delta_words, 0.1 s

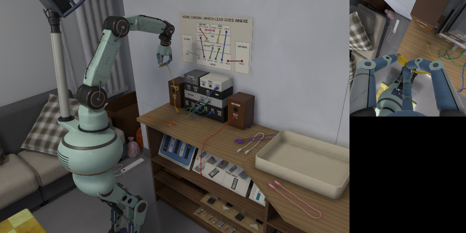R -116 563 1848, -17 95 26, 64 31 -70, 18, tips 0 -35 146, 8 1 136, -7 2 136. Base. Camera 923, -3 45 89, 100 7 0

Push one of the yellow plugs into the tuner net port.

R left 4 up 36 away 11 tipaway 2 cw 7 tipleft 2 close 15t500499500i489499493m511498493 B500500500
